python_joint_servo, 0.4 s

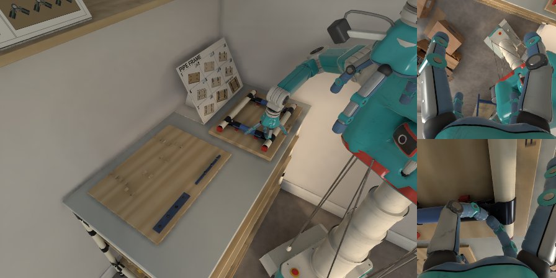R joints -39 58 8 131 48 -82 -45, 168 -479 849, 4 -6 -100, 42 91 -4, 3, tips 0 -8 110, 93 0 111, 0 9 112, -93 0 111. L joints 132 19 -76 41 -57 115 -31, 417 -17 1390, 0 0 -100, 0 -100 0, 126, tips 0 73 123, 73 0 123, 0 -73 123, -73 0 123. Torso joints 524. Base. Camera 770 129 1616, -33 -64 -70, -89 45 0
right.servo_j([-0.675, 1.019, 0.139, 2.292, 0.846, -1.423, -0.786])
right.gripper.move(0.003)
right.move_thumb(0.000, -0.008, 0.110)
right.move_index(0.093, 0.000, 0.111)
right.move_middle(0.000, 0.009, 0.112)
right.move_ring(-0.093, 0.000, 0.111)
left.servo_j([2.303, 0.323, -1.327, 0.723, -0.989, 2.001, -0.535])
left.gripper.move(0.126)
left.move_thumb(0.000, 0.073, 0.123)
left.move_index(0.073, 0.000, 0.123)
left.move_middle(0.000, -0.073, 0.123)
left.move_ring(-0.073, 0.000, 0.123)
torso.move(0.524)
base.move(0.000, 0.000, 0.000)

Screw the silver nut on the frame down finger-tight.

right.servo_j([-0.627, 0.799, 0.233, 2.292, 0.769, -1.595, -0.220])
right.gripper.move(0.000)
right.move_thumb(0.000, 0.007, 0.097)
right.move_index(0.084, 0.000, 0.117)
right.move_middle(0.000, -0.015, 0.087)
right.move_ring(-0.086, 0.000, 0.116)
left.servo_j([2.305, 0.322, -1.327, 0.718, -0.990, 2.003, -0.537])
